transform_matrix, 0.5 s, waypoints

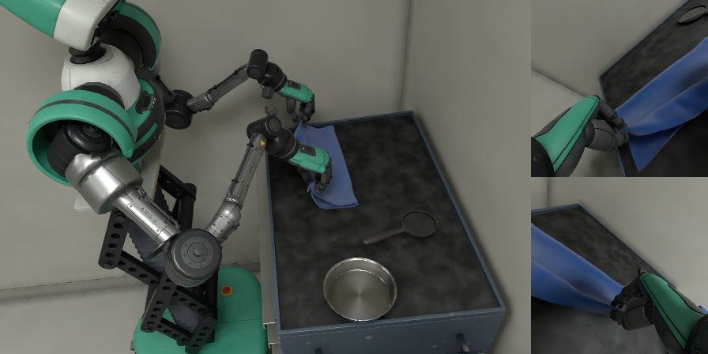R 455 -78 72, 0 -1 -100, 100 0 0, 2, tips 16 34 125, 22 51 126, 4 51 127, -12 47 122, -28 49 109. L 446 176 71, -1 1 -100, -100 0 1, 1, tips 15 -35 125, 22 -52 126, 4 -51 126, -12 -47 121, -28 -49 110. Camera 398 -898 889, -6 72 -69, 99 -4 -13
right matrix: 0.001 1.000 0.003 0.455 1.000 -0.001 -0.005 -0.078 -0.005 0.003 -1.000 0.072; gripper: 0.002; thumb: 0.016 0.034 0.125; index: 0.022 0.051 0.126; middle: 0.004 0.051 0.127; ring: -0.012 0.047 0.122; little: -0.028 0.049 0.109
left matrix: -0.001 -1.000 -0.011 0.446 -1.000 0.000 0.011 0.176 -0.011 0.011 -1.000 0.071; gripper: 0.001; thumb: 0.015 -0.035 0.125; index: 0.022 -0.052 0.126; middle: 0.004 -0.051 0.126; ring: -0.012 -0.047 0.121; little: -0.028 -0.049 0.110

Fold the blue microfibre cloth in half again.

right matrix: 0.001 1.000 0.003 0.452 1.000 -0.001 -0.006 -0.079 -0.006 0.003 -1.000 0.068; gripper: 0.000; thumb: 0.016 0.044 0.122; index: 0.021 0.049 0.125; middle: 0.004 0.051 0.125; ring: -0.013 0.053 0.122; little: -0.028 0.054 0.110
left matrix: 0.000 -1.000 -0.011 0.446 -1.000 0.000 0.011 0.176 -0.011 0.011 -1.000 0.071; gripper: 0.000; thumb: 0.016 -0.054 0.119; index: 0.020 -0.041 0.122; middle: 0.005 -0.045 0.124; little: -0.028 -0.050 0.110
